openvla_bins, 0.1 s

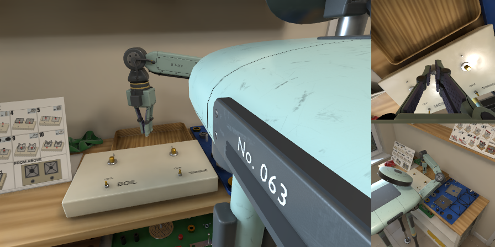R -146 19 736, 5 92 39, 96 7 -28, 9. Base. Camera 443, -4 -92 -39

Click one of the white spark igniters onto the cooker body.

112 131 121 128 128 128 14 128 128 128
